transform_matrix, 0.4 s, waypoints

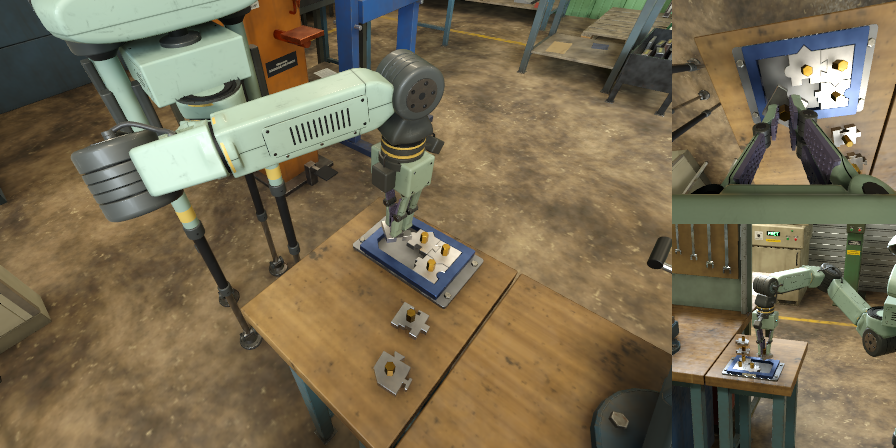R 630 138 83, 0 0 -100, 100 0 0, 12. Base. Camera 924 -182 523, -58 38 -72, 60 80 -7
matrix: -0.004 1.000 -0.001 0.630 1.000 0.004 -0.001 0.138 -0.001 -0.001 -1.000 0.083; gripper: 0.012
base: 0.000 0.000 0.000

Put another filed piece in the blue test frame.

matrix: 0.301 0.954 -0.002 0.625 0.954 -0.301 0.000 0.154 -0.001 -0.002 -1.000 0.084; gripper: 0.007
